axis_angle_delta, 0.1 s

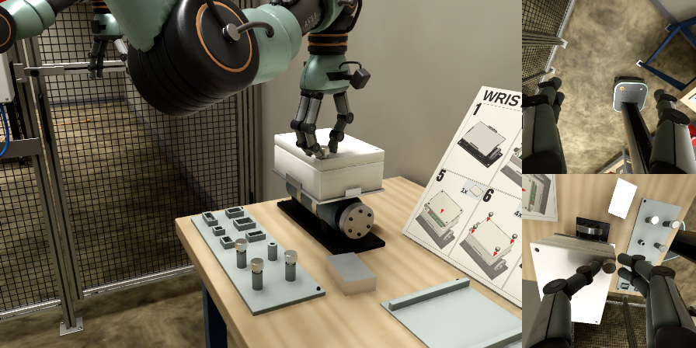R 446 -357 179, 0 0 -100, -95 31 0, 24, tips 0 -21 146, 12 20 146, -12 20 147. L 547 297 242, 0 0 -100, 0 -100 0, 126, tips 0 75 145, 12 -74 147, -12 -74 147. Base. Camera -179 -666 384, 77 54 -34, 57 -82 -1

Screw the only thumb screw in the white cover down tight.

right position: 0.0 0.0 0.0; rotation: 0.01 0.01 1.00 3.5; gripper: 2.4; thumb: 0.0 0.0 0.0; index: 0.0 0.0 0.0; middle: 0.0 0.0 0.0
left position: 0.0 0.0 0.0; rotation: 0.68 -0.73 -0.01 0.1
base: 0.0 0.0 0.0
